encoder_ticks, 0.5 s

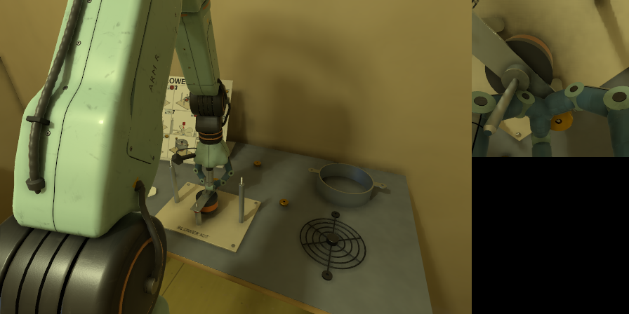R joints -13 26 117 -4 30 -2, 401 99 63, -1 -1 -100, 95 31 -1, 0, tips 0 -5 127, 9 -2 128, -5 -7 125. Torso joints 280. Base. Camera -113 -190 526, 78 34 -53, 39 -92 0
1897,2348,3379,2004,2390,2029,0,0,-5,127,9,-2,128,-5,-7,125,280,0,0,2048

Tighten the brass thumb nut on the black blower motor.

1899,2357,3362,2007,2396,2023,1,0,1,124,-5,-3,120,5,-3,120,280,0,0,2048
